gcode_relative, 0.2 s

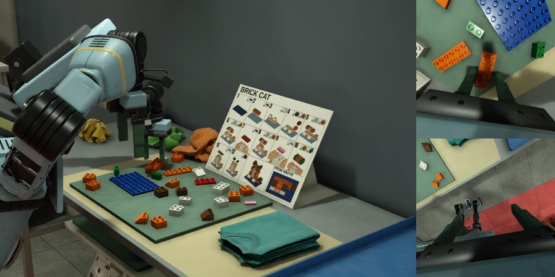R 317 -294 1139, 0 0 -100, 0 -100 0, 110. L 573 366 857, 0 0 -100, -77 64 -1, 44. Base. Camera -59 -1663 1613, 36 88 -31, 92 -38 -1

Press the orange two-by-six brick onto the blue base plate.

T2 G91 G1 X1.2 Y0.4 Z-10.6
